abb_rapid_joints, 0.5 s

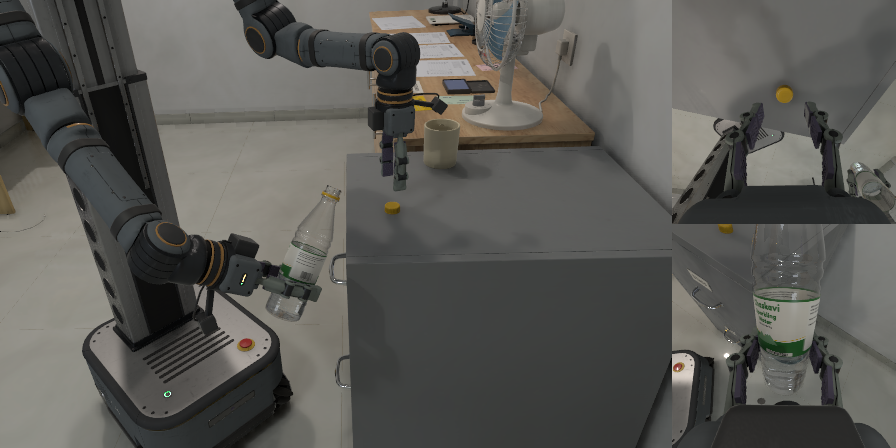R joints 29 -3 31 63 -58 -117, 562 0 29, 24 80 -56, 97 -20 14, 54. L joints 12 14 82 14 -94 60, 484 309 80, 0 0 -100, 88 -47 0, 56. Torso joints 778. Camera 1086 -399 536, -63 58 -52, 69 72 -4
T_ROB_R: MoveAbsJ [28.8,-3.4,31.1,63.3,-58.0,-116.8], vmax, fine, tool0;
T_ROB_R: g_MoveTo 54.3;
T_ROB_L: MoveAbsJ [11.9,14.4,82.2,14.2,-94.3,59.7], vmax, fine, tool0;
T_ROB_L: g_MoveTo 55.6;
Set_torso [777.7];

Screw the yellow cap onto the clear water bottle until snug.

T_ROB_R: MoveAbsJ [28.5,-3.4,31.8,63.3,-58.2,-116.6], vmax, fine, tool0;
T_ROB_R: g_MoveTo 44.8;
T_ROB_L: MoveAbsJ [12.4,13.0,76.1,12.8,-88.9,58.6], vmax, fine, tool0;
T_ROB_L: g_MoveTo 52.7;
